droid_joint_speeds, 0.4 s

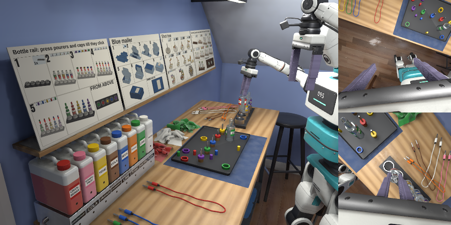R joints 100 100 -76 101 96 -104 -12, 330 -551 1095, 17 5 -98, 24 -97 0, 24. L joints 148 34 -98 87 -41 115 -118, 330 172 1337, 0 0 -100, 0 -100 0, 128. Torso joints 402. Base. Camera 782 1085 1548, 2 -94 -34, -100 -2 0

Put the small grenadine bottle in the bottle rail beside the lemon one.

[-0.04, 0.17, -0.19, -0.08, -0.05, 0.22, -0.28, 0.90, 0.00, 0.01, 0.00, 0.01, 0.00, -0.01, 0.00, 0.00, 0.002, 0.000, 0.000, 0.000]
